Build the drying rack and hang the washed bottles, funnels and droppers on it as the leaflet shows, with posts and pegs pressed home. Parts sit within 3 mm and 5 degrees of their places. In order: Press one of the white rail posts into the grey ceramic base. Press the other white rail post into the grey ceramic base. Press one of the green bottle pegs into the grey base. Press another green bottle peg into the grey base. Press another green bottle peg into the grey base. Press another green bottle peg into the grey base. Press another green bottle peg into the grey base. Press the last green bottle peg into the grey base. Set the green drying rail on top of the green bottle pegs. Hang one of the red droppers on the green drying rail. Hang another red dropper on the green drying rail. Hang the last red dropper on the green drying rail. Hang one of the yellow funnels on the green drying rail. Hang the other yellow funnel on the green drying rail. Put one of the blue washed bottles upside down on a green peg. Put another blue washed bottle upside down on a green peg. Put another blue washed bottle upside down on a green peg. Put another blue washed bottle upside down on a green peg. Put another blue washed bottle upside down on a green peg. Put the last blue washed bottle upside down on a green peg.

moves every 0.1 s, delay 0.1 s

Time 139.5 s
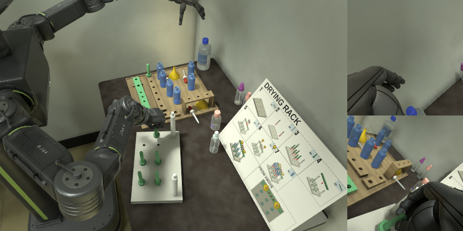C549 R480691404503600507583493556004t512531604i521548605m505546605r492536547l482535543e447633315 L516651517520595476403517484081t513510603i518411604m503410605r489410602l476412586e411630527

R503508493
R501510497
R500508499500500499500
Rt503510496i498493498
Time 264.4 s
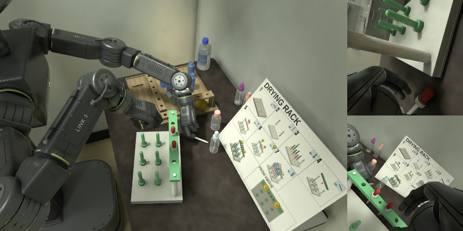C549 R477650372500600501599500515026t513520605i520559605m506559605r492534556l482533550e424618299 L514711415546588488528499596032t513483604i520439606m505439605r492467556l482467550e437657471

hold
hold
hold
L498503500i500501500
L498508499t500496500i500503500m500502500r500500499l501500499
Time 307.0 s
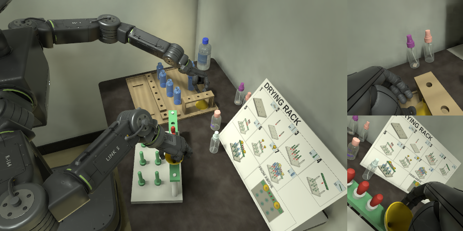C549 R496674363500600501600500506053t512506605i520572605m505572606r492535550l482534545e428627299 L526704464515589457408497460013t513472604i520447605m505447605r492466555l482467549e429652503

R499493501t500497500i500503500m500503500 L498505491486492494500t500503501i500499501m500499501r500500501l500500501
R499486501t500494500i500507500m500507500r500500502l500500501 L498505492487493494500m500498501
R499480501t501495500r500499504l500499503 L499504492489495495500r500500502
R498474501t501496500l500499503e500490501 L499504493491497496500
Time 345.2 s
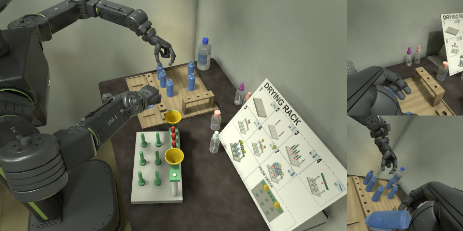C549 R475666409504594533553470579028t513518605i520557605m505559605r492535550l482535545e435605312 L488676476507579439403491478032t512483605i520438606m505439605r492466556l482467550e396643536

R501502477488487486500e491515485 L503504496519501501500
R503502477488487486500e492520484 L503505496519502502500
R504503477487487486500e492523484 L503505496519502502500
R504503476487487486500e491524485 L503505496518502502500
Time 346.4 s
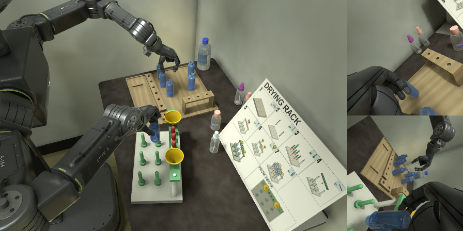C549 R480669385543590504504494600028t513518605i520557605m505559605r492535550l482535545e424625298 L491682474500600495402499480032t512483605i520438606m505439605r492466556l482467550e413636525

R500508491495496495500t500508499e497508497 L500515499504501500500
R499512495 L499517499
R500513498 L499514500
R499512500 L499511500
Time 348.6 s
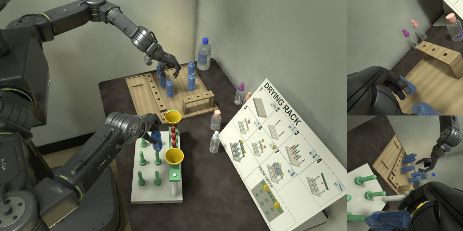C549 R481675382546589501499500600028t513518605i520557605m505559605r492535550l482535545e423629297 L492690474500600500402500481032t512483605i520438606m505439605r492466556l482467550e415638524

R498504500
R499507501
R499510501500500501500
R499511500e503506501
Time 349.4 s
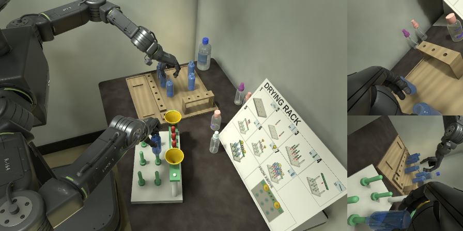C549 R481680382542591500499500600028t513518605i520557605m505559605r492535550l482535545e425630297 L492690474500600500402500481032t512483605i520438606m505439605r492466556l482467550e415638524

hold
R498503500 L498503501
R499508500 L498506501
R499514501 L498509501
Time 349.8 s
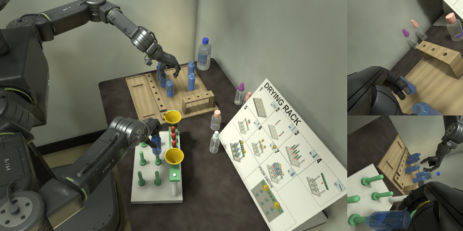C549 R481681382542591500499500600028t513518605i520557605m505559605r492535550l482535545e425630297 L492690474500600500402500481032t512483605i520438606m505439605r492466556l482467550e415638524

R499518501 L499511501
R499520501500500499500 L499512501
R498520500 L499512501
R498517500 L499511501
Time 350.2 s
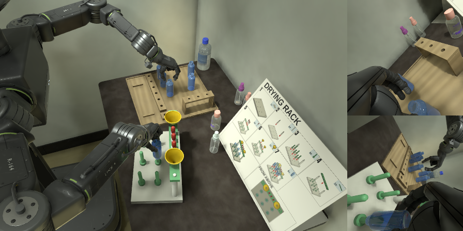C549 R481687382542591500499500600028t513518605i520557605m505559605r492535550l482535545e426631298 L492694474500600500402500481032t512483605i520438606m505439605r492466556l482467550e415640524

R497513500 L499509501
R498509501
R499507501
hold
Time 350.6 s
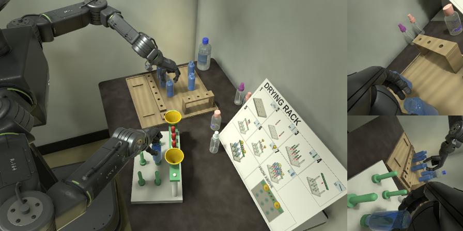C549 R480692382542591500499500600028t513518605i520557605m505559605r492535550l482535545e426632298 L492697474500600500402500481032t512483605i520438606m505439605r492466556l482467550e415642523

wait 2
Rt500506499i500497500m500498500 L499500499
Rt500502500i500499500m500499500
Rt500499500i500501500m500501500 L500500499
Rt500499500i500501500m500501500
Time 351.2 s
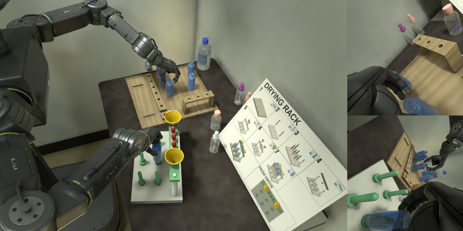C549 R480693382543590500499500600028t512518605i520558606m505559605r492535550l482535545e427633298 L492697474500600500402500481032t512483605i520438606m505439605r492466556l482467550e415642523

Rt500498500i500502500m500502500
Rt500498500i500503500m500503500
Rt500495500i500507500m500506500r500500501l500500501
Rt500494500i500509500m500507500r500500502l500499502
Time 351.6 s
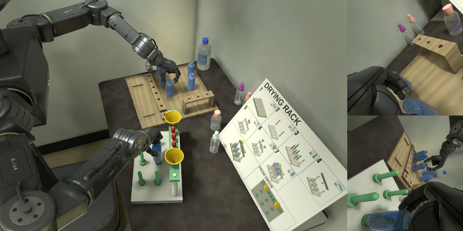C549 R480693382542591500499500600033t512516605i520560606m505561605r492535550l482535545e427633298 L492697474500600500402500481032t512483605i520438606m505439605r492466556l482467550e415642523

Rr500500503l500499503
Rl500499503
Rm500501500r500500502 Lt500498500i500501500
R498498500r500500502l500499502 Lt500494500i500506500m501505500
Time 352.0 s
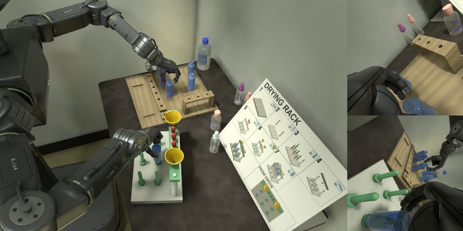C549 R480693382543591500499500600046t512510605i520569606m505568605r492535553l482533548e427633298 L492697474500600500402500481032t512483605i520438606m505439605r492466556l482467550e415642523

R498496500l500500501 Lt500493500
R498494500 Lt500494500i500506500m500505500
R499493500r500499501 Lt500495500i500506500m500505500
R499493500 Lt500494500i500506500m500505500
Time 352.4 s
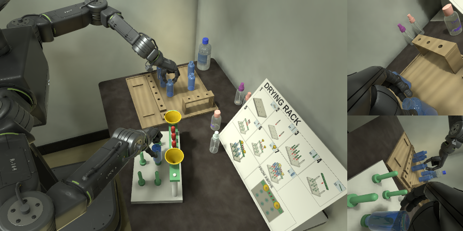C549 R480692382542591500499500600047t512510605i520569606m505568605r492535555l482533550e426633298 L492697474500600500402500481019t512476605i520445606m505444605r492466556l482467550e415642523

R499493501 Lt500494500i500506500m500505500
R498492501 Lt500498499i500503499m500501499
R498490501 Lt501493498i499503499m500502499r500500499
R497488500 Lt501490496i499503498m500504498r500500497l501500498
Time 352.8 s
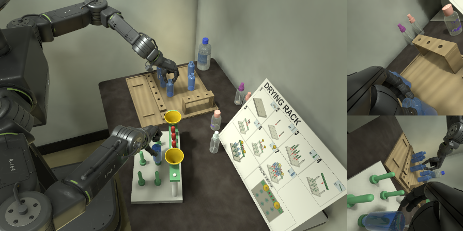C549 R480689382543591500499500600047t512510605i520569606m505568605r492534555l482533550e426632298 L492697474500600500402500481014t512474605i520449606m505447605r492466556l482467550e415642523

R497486500 Lt501491497i499503499m500503499
R496484500 Lt501494498r500500498
R496483500 Lr500500498l500500498
R497484500 Lr500500498
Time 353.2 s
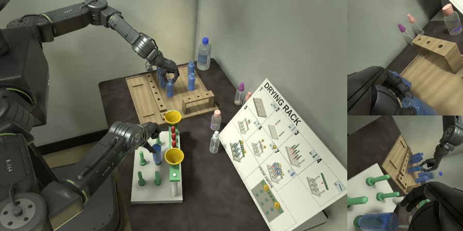C549 R479685382543590500499500600047t512510605i520569606m505568605r492534555l482533550e425632297 L492697474500600500402500481013t513473604i520449606m506447605r492466553l482467548e415642523

R498486500 Lt500494499
R498490500
hold
hold
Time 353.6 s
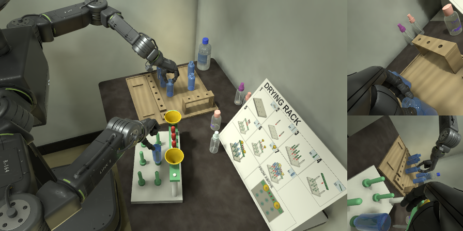C549 R479680382543590500499500600047t512510605i520569606m505568605r492534555l482533550e423631296 L492697474500600500402500481013t512473605i520449605m506447605r492466551l482467546e415642523

Lr500499499l500499499
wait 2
R499499502501501501500 L499495500
R499498505502502502500 L499489500
R499497508504504504500 L499480501
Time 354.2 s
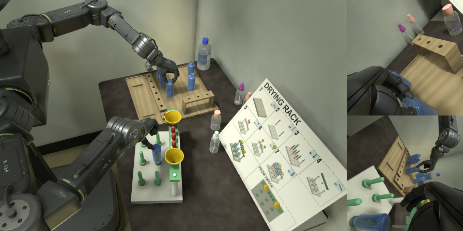C549 R479680382542591500499500600047t512510605i520569606m505568605r492534555l482533550e423631296 L492697474500600500402500481013t512473605i520449605m506447605r492465550l482466545e415642523

R498495511505506506500 L499472501e501484501
R497494515507508508500e509497505 L499463501
R495493518508510510500 L499456501
R495492521510511511500 L499453500e500470499
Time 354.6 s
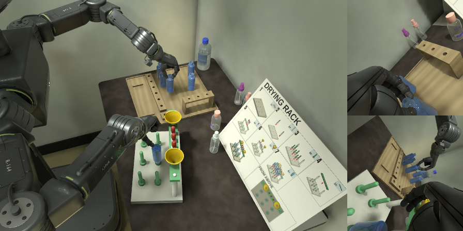C549 R478679386537593503505495600047t512510605i520569606m505568605r492534555l482533550e425631298 L492689474500600500402500481013t512473605i520449605m506447605r492465550l482466545e415637524

R495492523510512512500 L498455500499500500500e499471499
R496491524511512513500 L498464500495499500500
R495491524511513513500 L497474502489499499500
R495491524512513513500 L496484503483498499500
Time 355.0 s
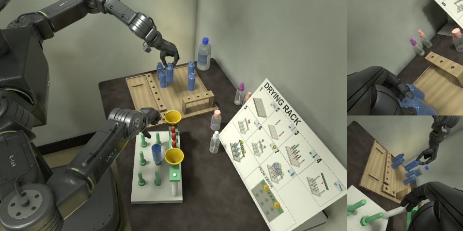C549 R477677393524597509520485597047t512510605i520569606m505568605r492534555l482533550e430628300 L492674474500600498402500481013t512473605i520449605m506447605r492465550l482466545e414628524

R495491524512513513500 L495491504480498498500
R496491524512513513500 L494495504478498498500
R496492523511513513500 L494497504478498498500
R497492523511513513500 L494498504477498498500t501493498
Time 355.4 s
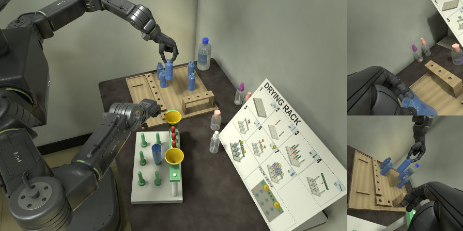C549 R475674401511597520538477590047t512510605i520569606m505568605r492534555l482533550e434627303 L491670474502597478402497479013t512473605i520449605m506447605r492465550l482466545e408630529

R498492523511513513500 L494499504477498498500m499504499r500500499
R500493524512513513500 L493499504477498498500t501492498
R502494525512513513500 L494498504478498498500m500504498r500499499l500500499
R504496525512513513500 L494498503478498498500
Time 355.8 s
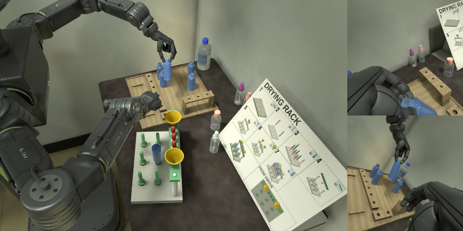C549 R474671410500595531554474580047t512510605i520569606m505568605r492534555l482533550e438627307 L489669475505588453403494478012t512473605i520449605m505447606r492465550l482466545e402635533

R506496525511513513500 L494499502478498498500m500504498r500499499
R507496526511513513500e517503517 L493499502477498498500
R508496526511513513500e517505518 L493499502477497498500
R508496527512513513500e517508518 L494499503477497498500
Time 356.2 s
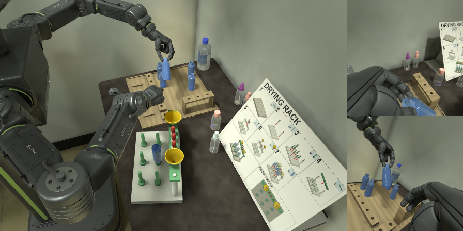C549 R476670419491589544570474567047t512510605i520569606m505568605r492534555l482533550e443628312 L487669475508573432403490478012t513473605i520449605m505447605r492464549l482466544e395640537

R509496526512513513500 L494499502477498498500
R509496526512513513500 L494500502478498498500
R510496525512513513500 L494500502478498498500
R509496526512514513500 L494499502478498498500
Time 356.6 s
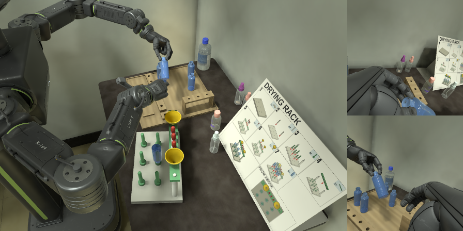C549 R479669428485581557582478552047t512510605i520569606m505568605r492534555l482533550e449631318 L486668475511553416403486478012t513473605i520449605m505447605r492464549l482466544e389644538

R509496526511514513500 L494499501477498498500
R508497526511514513500 L494499500477498498500
R509497525511513512500 L495500500477497498500
R508497524511512512500 L495500500479497498500
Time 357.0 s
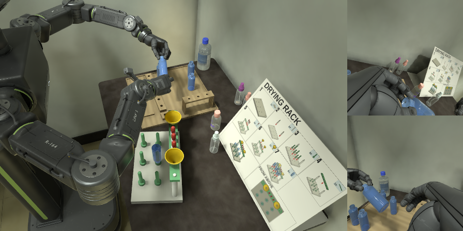C549 R483667437483570569592486536047t512510605i520569606m505568605r492534555l482533550e454637325 L484667475514529405404483480012t513472605i520449605m505447605r492464549l482466544e385651539

R507497523510512511500e510515520 L495500500480498498500
R505497520509510510500 L495500499483498498500
R504497516507509508500 L496500499485499499500
R503498511506506506500 L497499499489499499500
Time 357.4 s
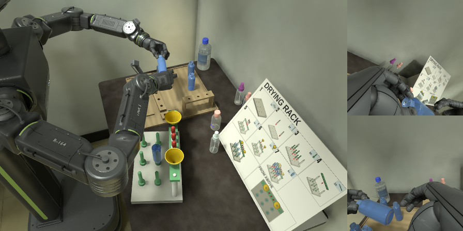C549 R485666446485560579597496522047t512510605i520569606m505568605r492534555l482533550e457642331 L483666475517506402404480482012t513472605i520449605m505447605r492464549l482466544e381660537

R502498507504504504500 L497499499492499499500
R501499504 L498499499
hold
hold
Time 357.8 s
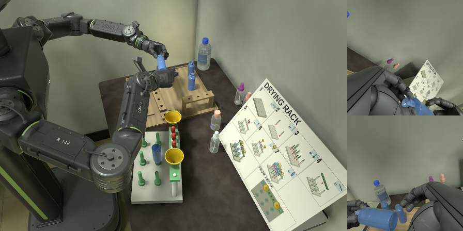C549 R486666449486555583599501517047t512510605i520569606m505568605r492534555l482533550e458644335 L482666475519495402404479483012t513472605i520449605m505447605r492464549l482466544e380665536

hold
Lt500492498i499504499
hold
hold
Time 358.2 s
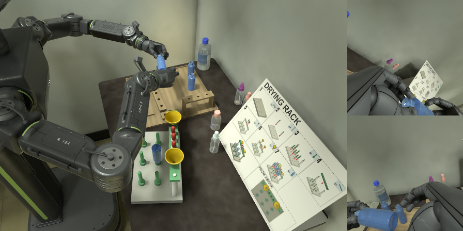C549 R487666450486554583599501516047t512510605i520569606m505568605r492534555l482533550e458644335 L482666475519495402404479483012t512472605i520449606m505447605r492464549l482466544e380665536

R499500498 L499500498
hold
hold
R499499499
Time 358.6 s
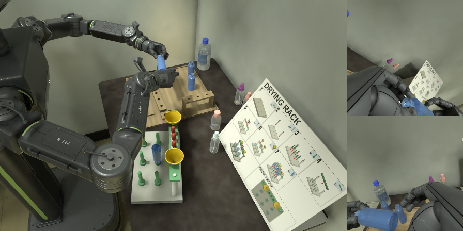C549 R487666449486554583599501516047t512510605i520569606m505568605r492534555l482533550e458645335 L482666475519495402404479483012t512472605i520449606m505447605r492464549l482466544e380665536

L499499499
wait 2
R498501501501501500500
R498502502503501500500
R498503505504501501500
R498504507504501501500
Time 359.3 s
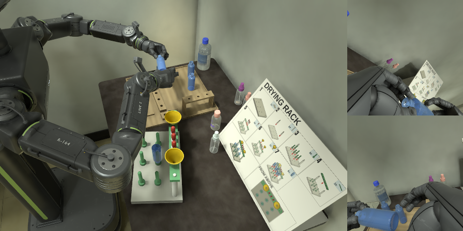C549 R486666450486554583599501516047t512510605i520569606m505568605r492534555l482533550e458646335 L482666475519495402404479483012t512472605i520449606m505447605r492464549l482466544e380665536

R497503510503501501500
R497501511
R497500510
R497499508
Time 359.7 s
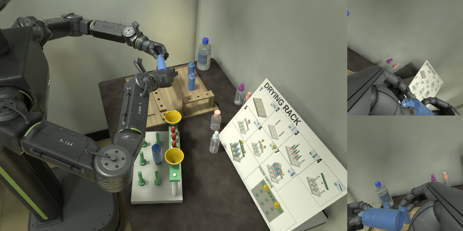C549 R486667453486550585599501515047t512510605i520569606m505568605r492534555l482533550e459649337 L482666475519495402404479483012t512472605i520449606m505447605r492464549l482466544e380665536

R498499505
hold
hold
hold
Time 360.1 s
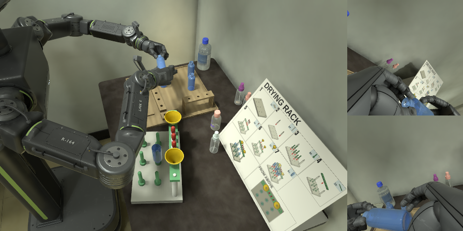C549 R486667455487550585599501515047t512510605i520569606m505568605r492534555l482533550e459649339 L482666475519495402404479483012t512472605i520449606m505447605r492464549l482466544e380665536

Rt500502500i500497500m500497500 Lt499492497m500503499
Rt500504500i500495500m500495500
Rt500505500i500495500m500495500
Ri500494500m500495500
Rt500504500i500494500m500495500
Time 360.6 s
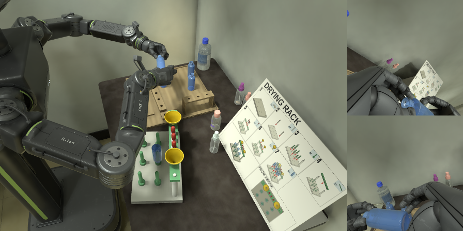C549 R486667455487550585599501515039t512513605i520565606m505564605r492534555l482533550e459649339 L482666475519495402404479483012t511472604i520450606m505446605r492464549l482466544e380665536

Rt500505500i500493500m500495500 Lt502493499m500505499
Rt500505500i500493500m500495500
Rt500501500i500498500m500495500
Rt500503499i499497499m500499500
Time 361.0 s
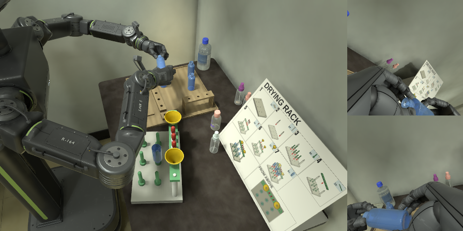C549 R486667455487550585599501515030t512516605i520558606m505558605r492534555l482533550e459649339 L482666475519495402404479483012t511473605i520450605m505447606r492464549l482466544e380665536

Rt501509498i499495498m500499499r500500499
Rt501510498r500500497l501500498
Rm500498499
Rt500508499r500500497
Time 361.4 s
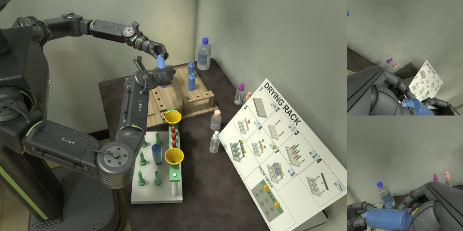C549 R486667455487550585599501515028t513517605i520557605m505558605r492534554l482533549e459649339 L482666475519495402404479483012t511473605i520450605m505447606r492464549l482466544e380665536

Rt500507499m500497499l500500498
Rr500501498
Lt501496499i500502499m500502499
Lt501500500i500501500m500501500
Rr499501499l500501499 Lt500501500i500499500m500499500
Lt500501500i500498500m500498500
Lt500502500i500497500m500497500
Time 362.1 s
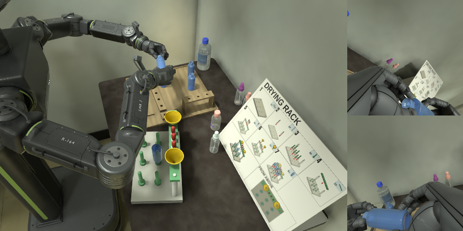C549 R486667455487550585599501515028t512517605i520557605m505558605r492535550l482534546e459649339 L482666475519495402404479483015t511474605i520449606m505446606r492464549l482466544e380665536

Lt500503500i500497500m500497500
Lt501508500i500492500m500492500r500501502l500500501
Lt501508500i500492500r500501504l500500503
Lm500497500r500500503
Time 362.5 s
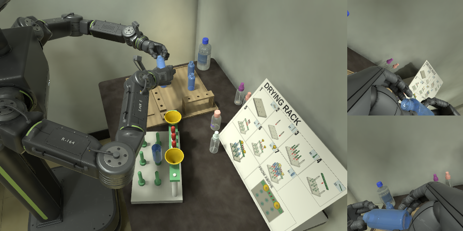C549 R486667455487550585599501515028t512517605i520557605m505558605r491535550l482534545e459649339 L482666475519495402404479483026t512480605i520443606m505440606r492465550l482466545e380665536

Lr499500503l500500502
Ll500500501
Lt500500499r500500502l500500501
Ll500500501
Lr500500501
Lr500501501l501501502
Lr500501501
hold
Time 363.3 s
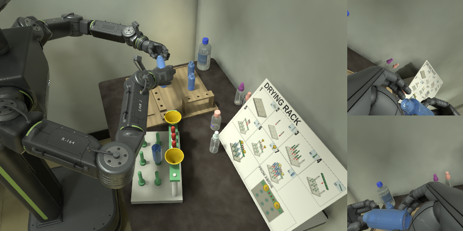C549 R486667455487550585599501515028t512517605i520557605m505558605r491535550l482534545e459649339 L482666475519495402404479483032t512483604i520439606m505438606r492466555l482467549e380665536

hold
R499500495 L499499503
R500500489500500499500 L498499506
R499499483499498498500 L498499509502500500500
R498498479497496495500e495488481 L498500509505501500500
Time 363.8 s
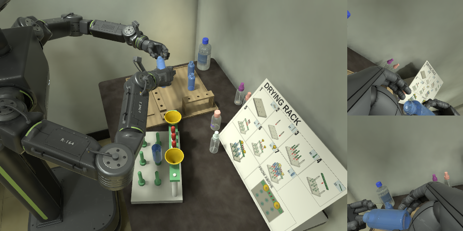C549 R486667453487550585599501515028t512517605i520557605m505558605r491535550l482534545e459649338 L482666476519495402404479483032t512483604i520439606m505438606r492466555l482467550e379665536

R495497475494493492500 L499500507508501501500e502487506
R494497471491491490500 L499502506511501501500e503483506
R492496468490489488500 L500501505514501501500
R492497466489488487500 L500503504516502501500
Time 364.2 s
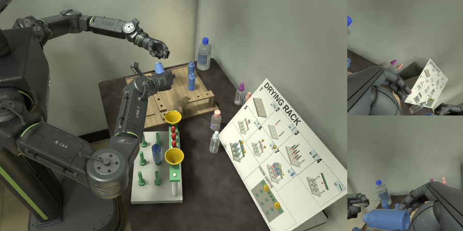C549 R485667445485558580597493523028t512517605i520557605m505558605r491535550l482534545e457644331 L482667479518504402404480482032t512483604i520439606m505438606r492466555l482467550e379662537

R491496465488487486500 L500503503517502501500
R490496464488487486500 L500503503518502502500
R490495464488487486500 L500503504519501502500
R490494464488487486500 L500504504519501502500
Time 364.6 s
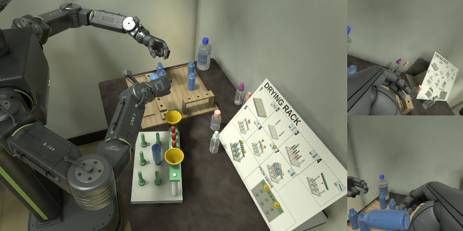C549 R482666433485570570591482538028t512517605i520557605m505558605r491535550l482534545e451636321 L482669480515524404404482480032t512483604i520439606m505438606r492466555l482467550e381655539

R490494464487487486500 L500504504519502501500
R490495464487487486500 L500504504519502501500
R489496464487486486500 L500503503519502502500
R489496464488486486500 L500503503519502502500
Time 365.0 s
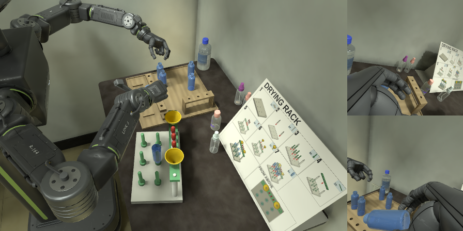C549 R479665420488581557580474554028t512517605i520557605m505558605r491535550l482534545e444629312 L482671482513544411403485479032t512483604i520439606m505438606r492466555l482467550e382650540

R489496464488486486500t502508499 L500503503519502502500
R490496464487487486500 L500503503519501501500
R491497465487487486500 L500503503519501501500e509488499
R493498466487487486500 L500504503519501501500
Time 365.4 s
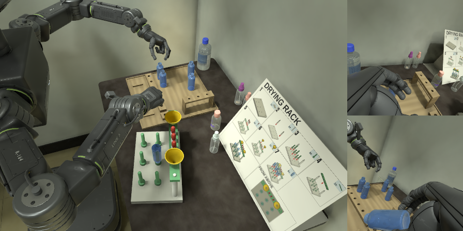C549 R476664408495590543566470569028t513517605i520557605m505558605r491535550l482534545e435627304 L482673483510563423403488478032t512483604i520439606m505438606r492466555l482467550e385646540

R495499466487487486500 L501504503519502501500
R497499466488487486500 L501504503519502502500
R499499467488486487500 L501504503518502502500
R501500468488486487500 L500504503518502502500
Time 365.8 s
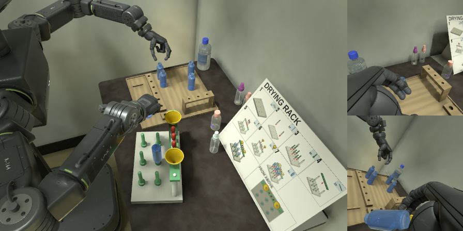C549 R475664396505595530550471582028t513517605i520557605m505558605r491535550l482534545e427629298 L483675485507578438403491477032t512483604i520439606m505438606r492466555l482467550e388643539

R502500468487487486500 L499504502519502501500
R503500468487487486500 L499504502519502501500
R503500468487487486500 L500504502519502501500
R503501469488487486500 L501505502519502502500
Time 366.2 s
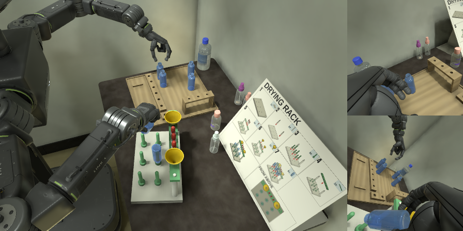C549 R476664385517597518533477592028t513517605i520557605m505558605r491535550l482534545e420632295 L483677486505590456403494478032t512483604i520439606m505438606r492466555l482467550e391641538

R503501469488487486500t500507499i500496500 L501505502519501502500
R503501468488487486500 L501505502519501501500
R503501468488488486500t499506499 L500505502518501501500
R503501469488488486500t500506499 L500505501517502501500
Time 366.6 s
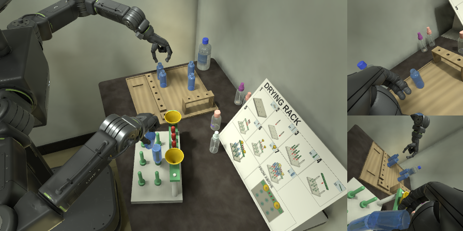C549 R478665374531595509515486598028t513517605i521557606m505558605r491535550l482534545e415634292 L484680488502597477402497479032t512483604i520439606m505438606r492466555l482467550e396640536

R503502472489489487500r500500501 L499506502516502501500e512494494
R503503476490490489500l501499501 L499507502514502501500
R502507483493493492500 L499509502511501501500
R501511490495496495500 L499511501508501501500
